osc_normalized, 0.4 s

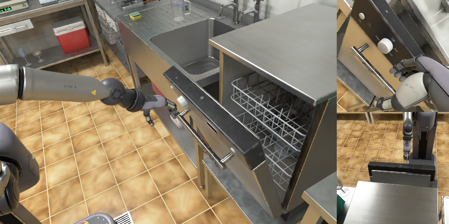R 533 -121 226, 13 0 -99, 99 0 13, 55, tips 13 7 105, 18 73 106, 3 76 105, -10 75 102. Camera 364 -658 717, 26 72 -64, 89 -44 -13

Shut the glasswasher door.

[0.024, -0.076, -0.170, -0.001, -0.363, -0.005, -0.24, 0.000, 0.000, 0.000, 0.000, -0.013, -0.004, 0.000, -0.016, -0.001, 0.000, -0.016, 0.000]
